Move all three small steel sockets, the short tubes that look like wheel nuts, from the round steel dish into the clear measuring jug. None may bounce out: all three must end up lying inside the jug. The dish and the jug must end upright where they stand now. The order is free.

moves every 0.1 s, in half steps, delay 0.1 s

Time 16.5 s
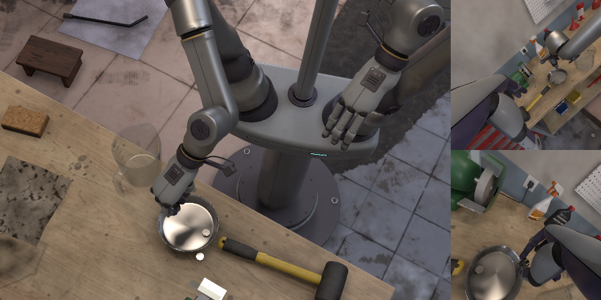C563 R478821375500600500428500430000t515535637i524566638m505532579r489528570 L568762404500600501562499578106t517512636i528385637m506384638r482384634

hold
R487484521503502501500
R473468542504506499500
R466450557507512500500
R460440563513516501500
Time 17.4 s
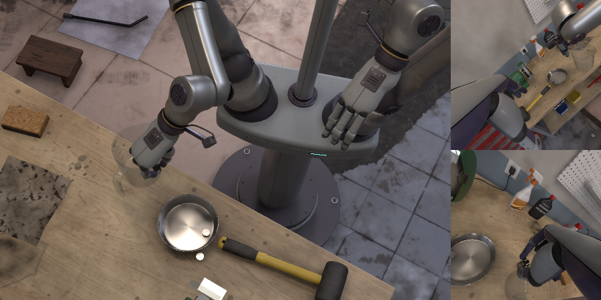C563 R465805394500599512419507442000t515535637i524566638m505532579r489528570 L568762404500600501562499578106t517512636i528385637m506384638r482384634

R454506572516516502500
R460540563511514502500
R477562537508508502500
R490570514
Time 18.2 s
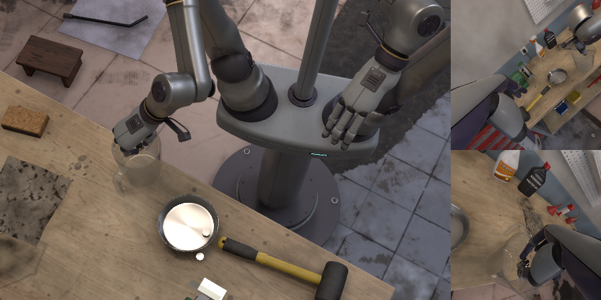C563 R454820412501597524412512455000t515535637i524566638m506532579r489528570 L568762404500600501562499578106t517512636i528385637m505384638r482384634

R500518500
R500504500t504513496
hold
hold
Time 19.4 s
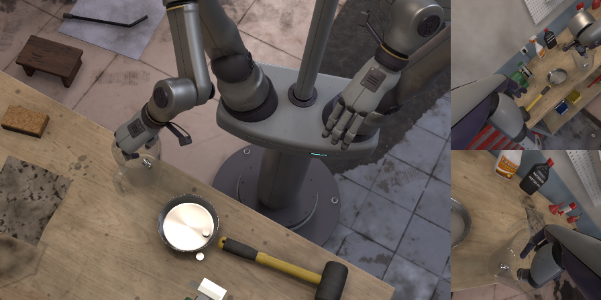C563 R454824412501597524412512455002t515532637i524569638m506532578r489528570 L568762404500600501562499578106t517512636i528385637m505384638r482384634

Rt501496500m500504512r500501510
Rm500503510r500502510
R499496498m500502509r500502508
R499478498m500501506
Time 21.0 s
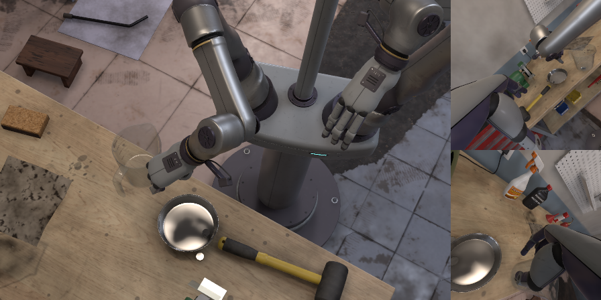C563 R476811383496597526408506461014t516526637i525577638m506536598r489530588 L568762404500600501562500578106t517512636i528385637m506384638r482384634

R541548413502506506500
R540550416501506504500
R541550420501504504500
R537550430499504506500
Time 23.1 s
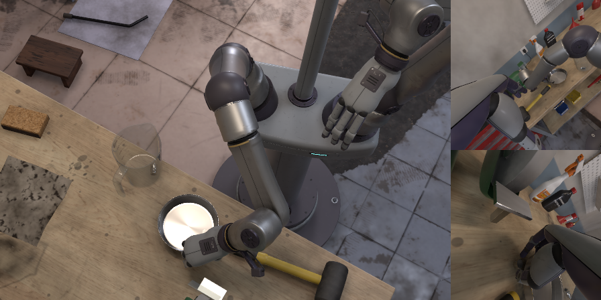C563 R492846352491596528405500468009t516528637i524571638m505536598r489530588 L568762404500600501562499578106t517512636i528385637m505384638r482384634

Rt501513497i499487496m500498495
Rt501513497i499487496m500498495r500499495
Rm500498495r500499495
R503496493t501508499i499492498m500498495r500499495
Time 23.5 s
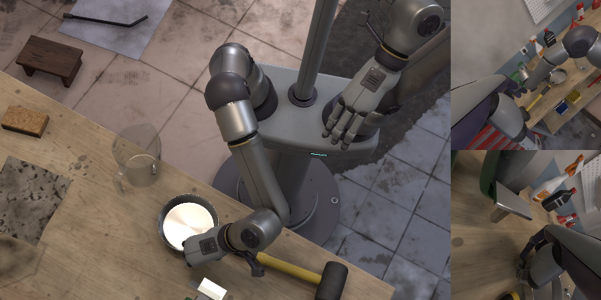C563 R492846352491596528405500468004t516530636i524569638m506534592r489529582 L568762404500600501562499578106t517512636i528385637m505384638r482384634

R507488488t502504499i500495499m500498495r500499495
R508480487m500499495r500499495
R505472489r500500496
R503458493t501505499m500500497
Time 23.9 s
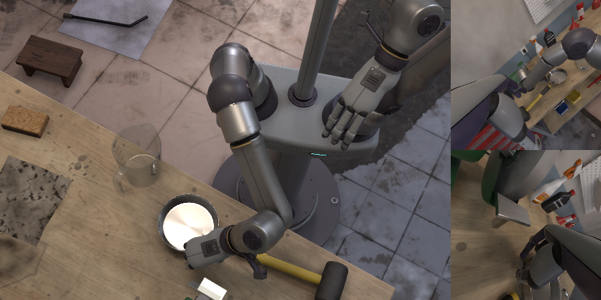C563 R493843350491596528405500468004t517530636i524570638m506532586r489527576 L568762404500600501562499578106t517512636i528385637m505384638r482384634

R502444499
R497434507
R493432514
R487440521
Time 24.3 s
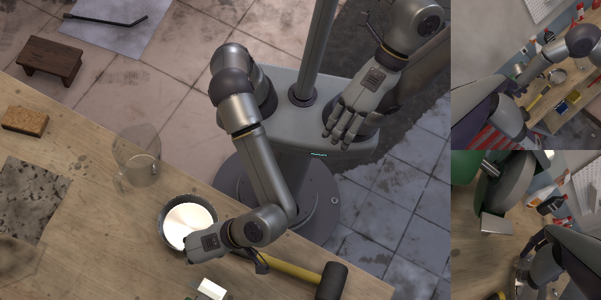C563 R493830351491596528405500468004t517530636i524569638m505532584r489528574 L568762404500600501562499578106t517512636i528385637m505384638r482384634

R486454519
R491472511
hold
hold
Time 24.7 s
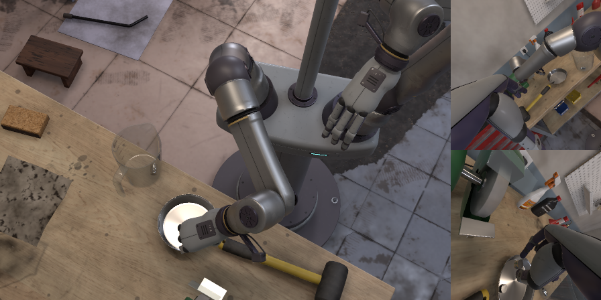C563 R491822354491596528405500468004t517530636i524569638m506532584r489528574 L568762404500600501562499578106t517512636i528385637m505384638r482384634

hold
R487490521
R471476543501500497500
R457466562499498496500t500506499m500501499r500501499
R452462573499498496500t500507499i500494498r500501498
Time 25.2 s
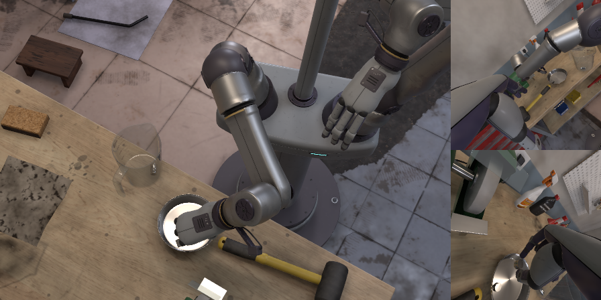C563 R488819358491596528405501468004t517530636i524569638m505532584r489528574 L568762404500600501562499578106t517512636i528385637m505384638r482384634

R448456580498498494500i499493498m500500498r500501498
R448456578498498494500t501508498i499492497m500500497r500500498
R451460581498498494500t501510498i499490497
R451464585497500492500t502511497i499489497m500500498
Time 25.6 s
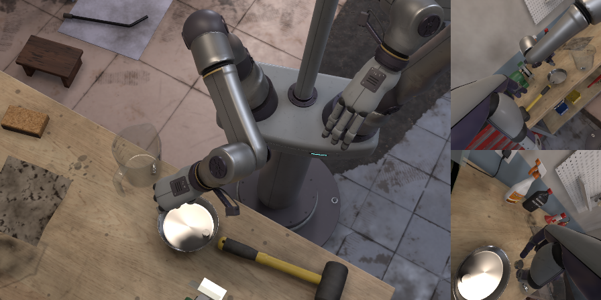C563 R477810375495596526406504466004t516530637i524569638m506532582r489529572 L568762404500600501562499578106t517512636i528385637m505384638r482384634

R449468587497500492500t502512497i499488496m500500498r500499499
R451476585498498494500
R451482585498498494500
R450492584498498494500
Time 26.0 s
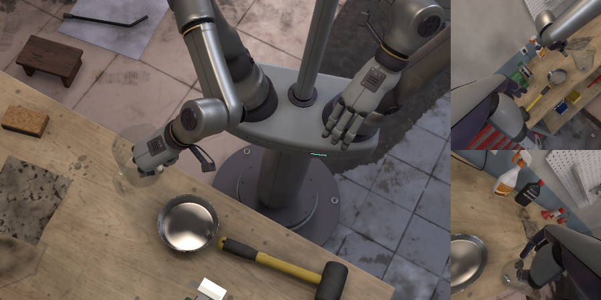C563 R466804394500597524407508465003t515531636i524569638m506532579r489528571 L568762404500600501562499578106t517512636i528385637m505384638r482384634

R451514578499498496500
R461540560501498497500t502510498i499490497
R474562534501500497500t503512497i499488496
R489572509
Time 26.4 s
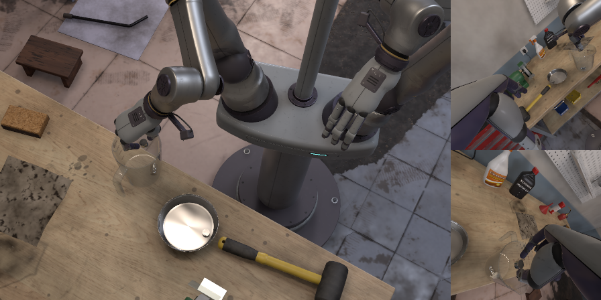C563 R456807410503597523408512464003t515531636i524569638m506532579r489528571 L568762404500600501562499578106t517512636i528385637m506384638r482384634

R497568499
R500556500
R500546500
R500536500
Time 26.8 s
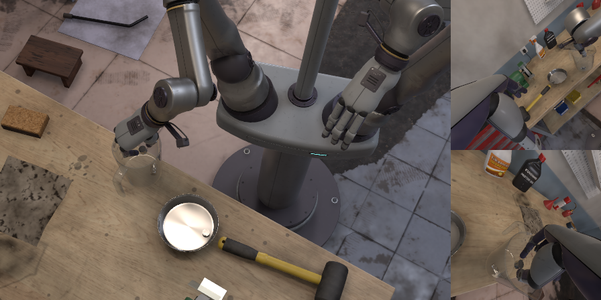C563 R455821412504597523408512464003t516531636i524569638m506532579r489528571 L568762404500600501562500578106t517512636i528385637m505384638r482384634

R500520500t502510498i499490497
R500506500t502506499i499495499
Rt502504499i500496499m500500501r500501500
Rm500500503r500501501
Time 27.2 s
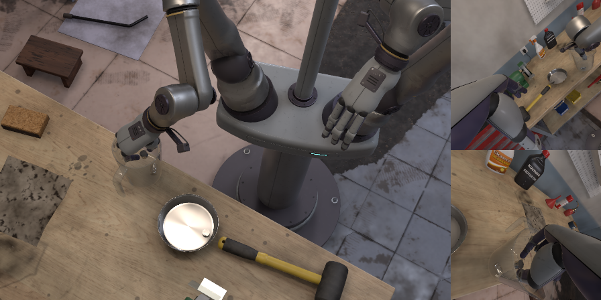C563 R455826412504597523407512464003t516531636i524569638m506532579r489528571 L568762404500600501562499578106t517512636i528385637m505384638r482384634

Rt501503499i500496499m500500502
R500498500t500501500i500499500m500500499r500499500
Rt499500500i500501500r500499499
R498498501t499499500i500501500
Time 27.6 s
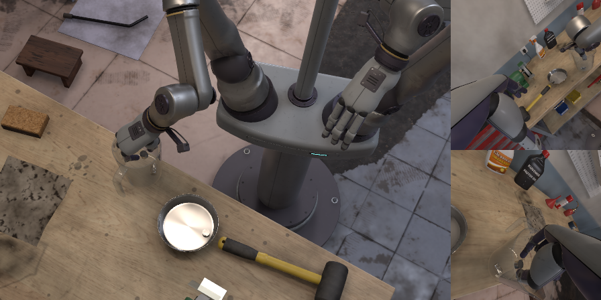C563 R455826412504597523407512464005t516530636i524570638m506532580r489528571 L568762404500600501562499578106t517512636i528385637m506384638r482384634

R498498501t500498500i500502500
Rt500497500i500504500m500500502r500500502
R500498500t500498500m500501509r500501509
Rm500502510r500501510
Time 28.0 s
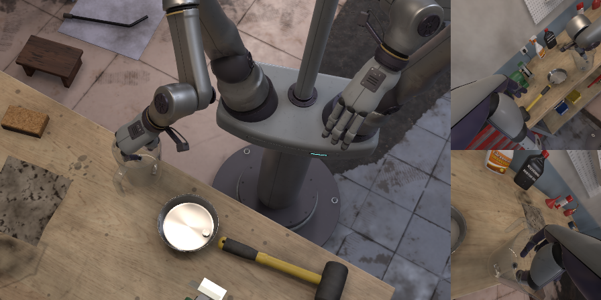C563 R454826412504597523407512464008t516528637i524573638m505532579r489527571 L568762404500600501562499578106t517512636i528385637m506384638r482384634

R500498500t501500500m500503510r500502510
Rm500503509r500502509
Rm500502508r500502507
R500496500m500501506
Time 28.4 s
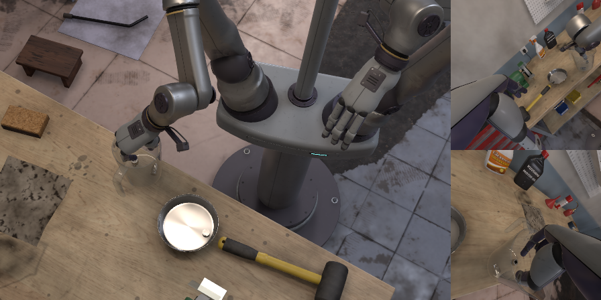C563 R454825412504597523407512464011t516527637i525575638m505535592r489529584 L568762404500600501562499578106t517512636i528385637m506384638r482384634

R500480500
R500460500
R503434501
R508418497500498500500
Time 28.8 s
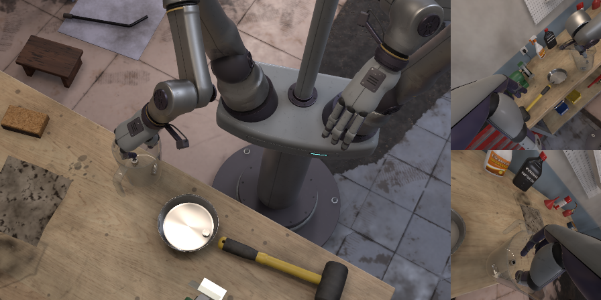C563 R454821412504597523407512464012t516527637i525575638m505536598r489530588 L568762404500600501562499578106t517512636i528385637m506384638r482384634

R527426475497492499500
R546448450494486499500
R560476431493478500500
R564502426492474498500
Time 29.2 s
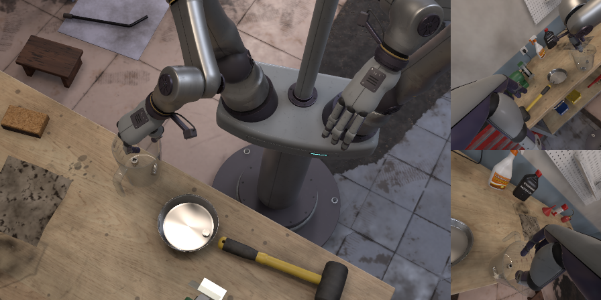C563 R460806406503598520410511458012t516527637i525575638m506536598r489530588 L568762404500600501562499578106t517512636i528385637m505384638r482384634

R565524425489474498500
R566538430489472498500
R564548433489470498500
R561552433487470499500
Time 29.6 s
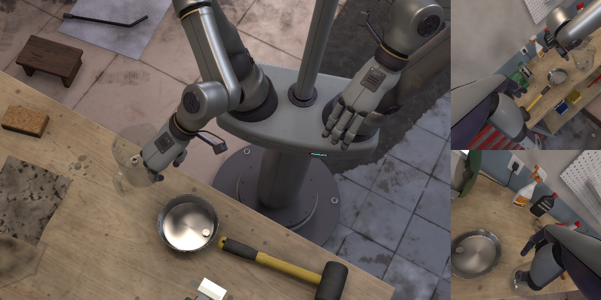C563 R474809390500599514420508440012t516527637i525575638m506536598r489530588 L568762404500600501562499578106t517512636i528385637m505384638r482384634

R561554433486472497500
R559554434488474496500
R554554437491478497500
R548552446493482497500
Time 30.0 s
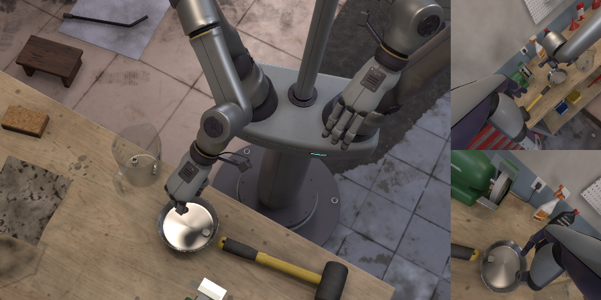C563 R487820376498600506434503425012t516527637i525575638m505536598r489530588 L568762404500600501562499578106t517512636i528385637m505384638r482384634

R532554465494490499500
R517560482496496498500
R507558493r500500501
R502550499
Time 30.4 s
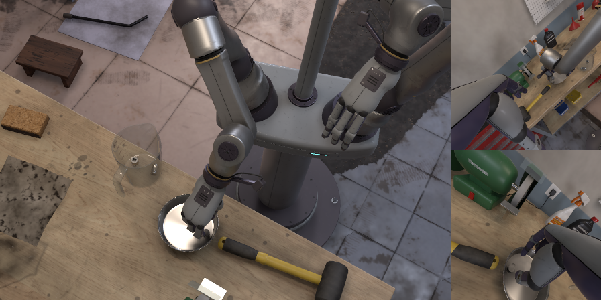C563 R495833367499600502441501419012t516527637i525575638m506536598r489530588 L568762404500600501562500578106t517512636i528385637m506384638r482384634

R498542501
R499530503
R501514502
R500504500
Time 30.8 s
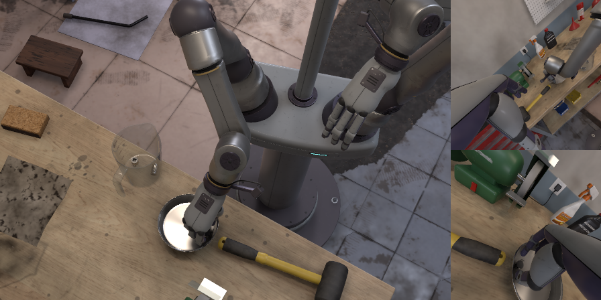C563 R495841367499600502441501419012t516527637i525575638m505536598r489530588 L568762404500600501562499578106t517512636i528385637m506384638r482384634

hold
hold
Rt500502500i500496500
Rt500504500i499494500
Ri499494500
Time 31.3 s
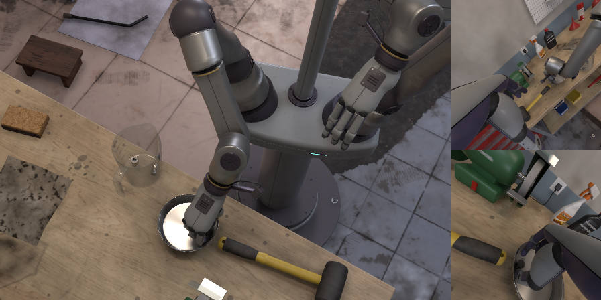C563 R495842367500600502441501419010t517528637i524573638m506536598r489530588 L568762404500600501562499578106t517512636i528385637m506384638r482384634

Rt500504501i499494500
Rt500503500i499494499
Rt500501500i500499500
Rt501505498i500495498r500500499
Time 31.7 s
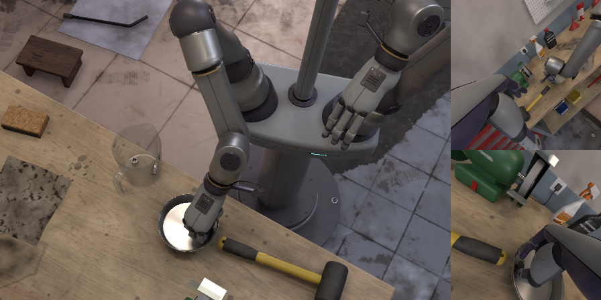C563 R495842367500600502441501419004t516531637i524567639m506536598r489530588 L568762404500600501562499578106t517512636i528385637m506384638r482384634

Rt501510497i499490496m500498496r500499495
Rt501513496i499486495m500498495
Rm500498495r500499495
Rt502512497m500498495r500499495
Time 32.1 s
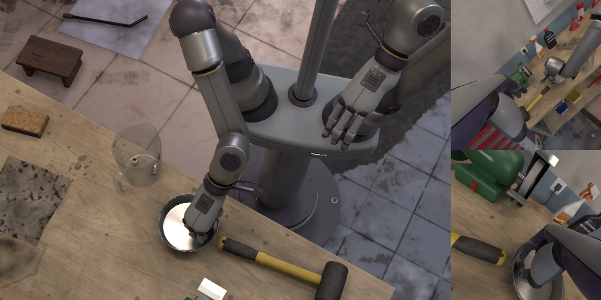C563 R495842367500600502441501419001t515533636i524566638m506534594r489530584 L568762404500600501562499578106t517512636i528385637m505384638r482384634

Rm500498495r500499495
Rt503512497m500498495r500499495
R500498500m500499495r500499495
R501488502m500499495r500499495
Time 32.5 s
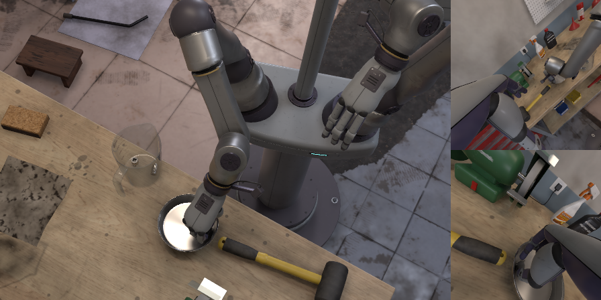C563 R495842367500600502441501419000t515533636i524566638m505532588r489528578 L568762404500600501562499578106t517512636i528385637m506384638r482384634

R501476502t504512497m500499495r500500495
R500460500m500499495r500500495
R497446502
R491432511m500501497
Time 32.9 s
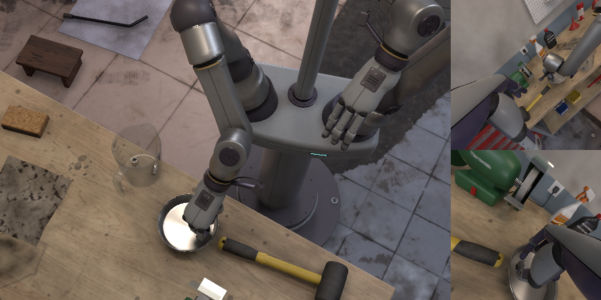C563 R495835367500600502441501419000t516532636i524566638m505531582r489528571 L568762404500600501562499578106t517512636i528385637m505384638r482384634

R485428517
R482440517
R484456513
R489476509
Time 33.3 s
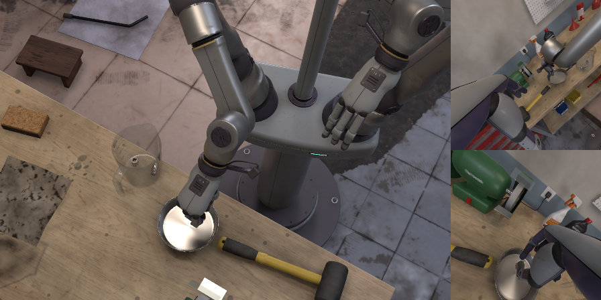C563 R492822371500600502441501419000t516532636i524566638m505532580r489528570 L568762404500600501562499578106t517512636i528385637m505384638r482384634

hold
R500500500
hold
R498498501
R486490514501502502500
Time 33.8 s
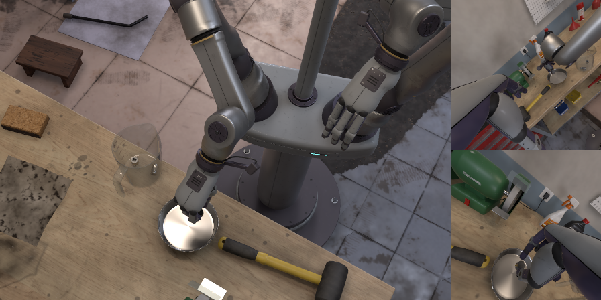C563 R491820371500600502441501419000t516532636i524566638m506532580r489528570 L568762404500600501562499578106t517512636i528385637m506384638r482384634

R471478532504508502500
R457464550506514501500
R447454562508518502500
R442454565511522502500
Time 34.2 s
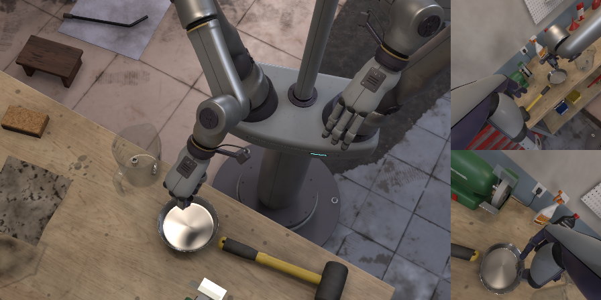C563 R484814380499600505436503424000t516532636i524566638m505532580r489528570 L568762404500600501562499578106t517512636i528385637m505384638r482384634

R441456566514526503500
R438460570514528503500
R438466570514528503500
R434474570514526503500
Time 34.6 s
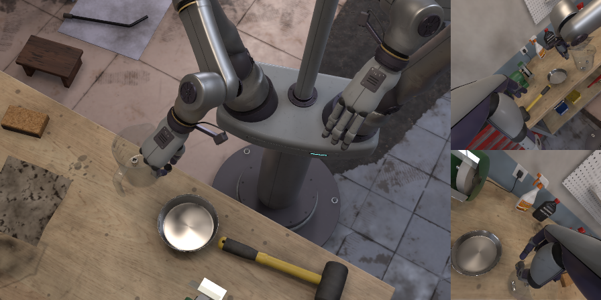C563 R471804395499599514422508438000t516532636i524566638m506532580r489528570 L568762404500600501562499578106t517512636i528385637m505384638r482384634

R432488572514524503500
R440516564511520502500
R452546551508516502500
R469564530
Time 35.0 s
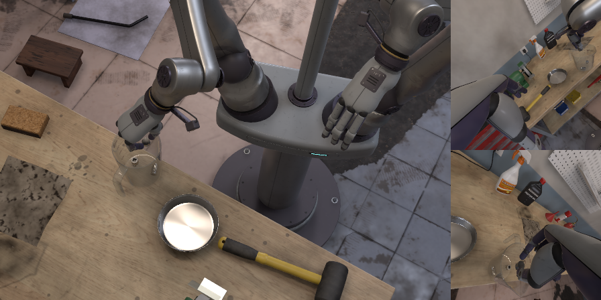C563 R457805409501598522413512452000t516532636i524566638m505532580r489528570 L568762404500600501562499578106t517512636i528385637m505384638r482384634

R486570514
R496568505501500502500
R501560502
R500546500
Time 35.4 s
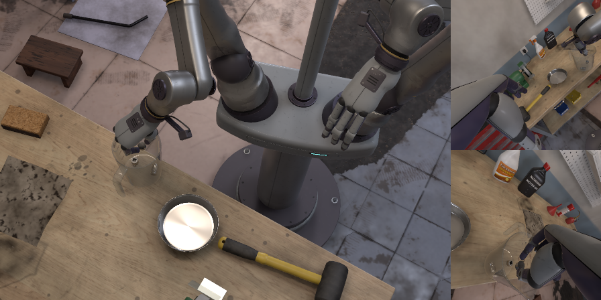C563 R455820412502597524412512455000t516532636i524566638m505532580r489528570 L568762404500600501562500578106t517512636i528385637m505384638r482384634

R500532500
R500518500
hold
hold
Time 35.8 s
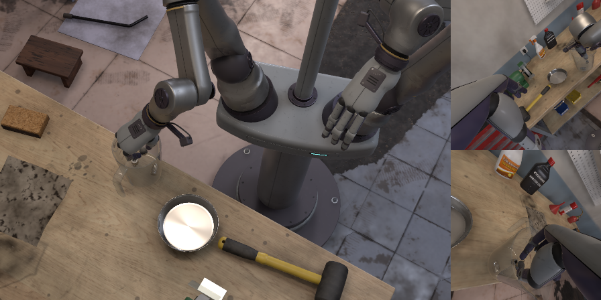C563 R455826413501597523412512455000t516532636i524566638m505532580r489528570 L568762404500600501562499578106t517512636i528385637m506384638r482384634

hold
Rt502506499i499494498m500500499
R500498500t500501500i500501500m500500501
Rt500499500m500500501
Rt500499500i500501500m500500501
R499500498t500498500i500501500
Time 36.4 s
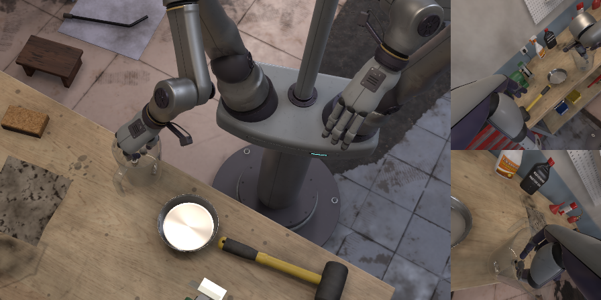C563 R455826413501597523412512455002t516531637i524568638m506532580r489528570 L568762404500600501562499578106t517512636i528385637m505384638r482384634

R499498498t500497500i500502500m500500499
Rt501493500i501509500m500501507r500500507
Rt501495500i501508500m500502512r500501510
Rt501498500m500502513r500501510
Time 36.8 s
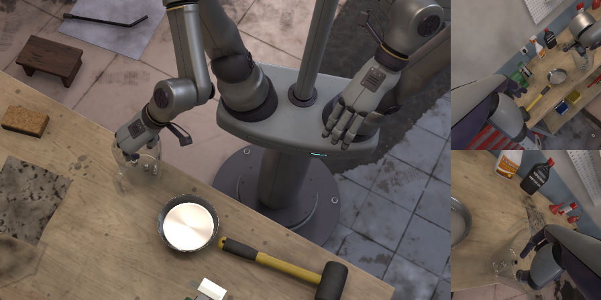C563 R454825412501597523412512455007t516528637i524571638m505532581r489528572 L568762404500600501562499578106t517512636i528385637m505384638r482384634

Rm500503510r500502510
R500496500m500503507r500502508
R500480500
R497458499
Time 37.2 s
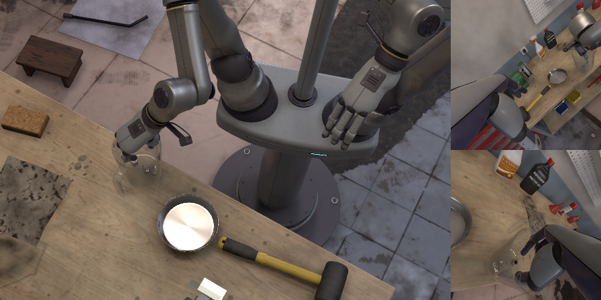C563 R454825412501597523412512455014t517525637i525577638m506535596r489530586 L568762404500600501562499578106t517512636i528385637m505384638r482384634

R498434501
R502416506r500500501
R505406526
R508412548
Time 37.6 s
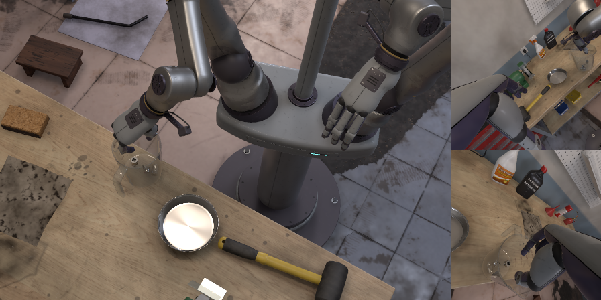C563 R454811413501597523412512455014t517525637i525577638m505536598r489530588 L568762404500600501562499578106t517512636i528385637m506384638r482384634

R514436575
R519464593m500500501
R519474605
R519478600
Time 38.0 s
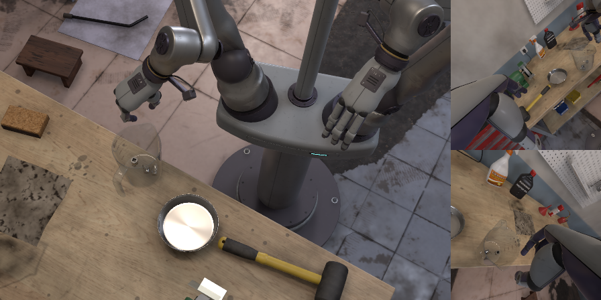C563 R457797428501597522412511454014t517525637i525577638m506536598r489530588 L568762404500600501562499578106t517512636i528385637m506384638r482384634

R515482581
R511486560
R507492532
hold
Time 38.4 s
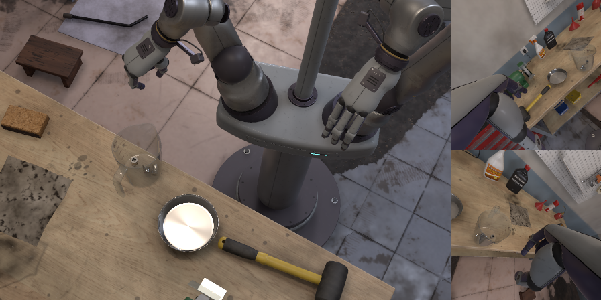C563 R460793446501597522412511454014t517525637i525577638m506536599r489530588 L568762404500600501562499578106t517512636i528385637m505384638r482384634

hold
hold
hold
hold
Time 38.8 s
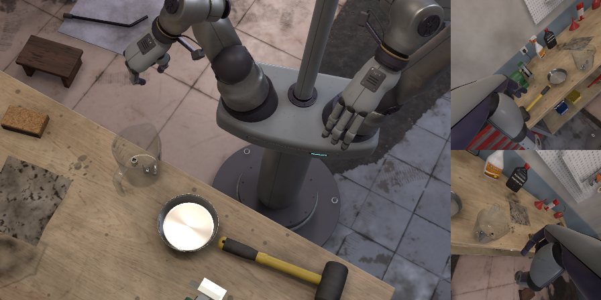C563 R461792447501597523412512455014t517525637i525577638m506536599r489530588 L568762404500600501562499578106t517512636i528385637m505384638r482384634

hold
hold
hold
hold
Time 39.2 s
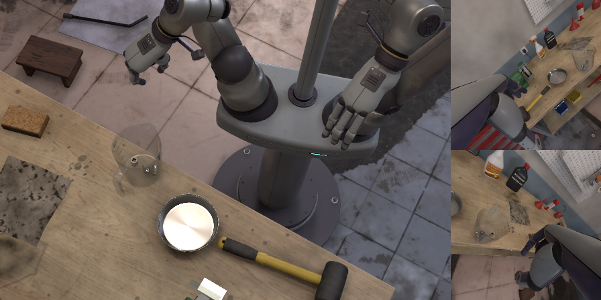C563 R461792447501597523412512455014t517525637i525577638m506536599r489530588 L568762404500600501562499578106t517512636i528385637m506384638r482384634

hold
hold
hold
hold
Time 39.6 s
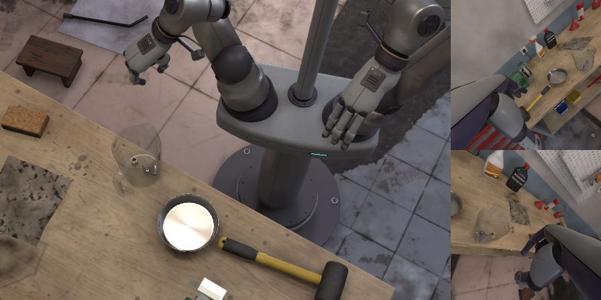C563 R461792447501597523412512455014t517525637i525577638m506536599r489530588 L568762404500600501562499578106t517512636i528385637m506384638r482384634

done
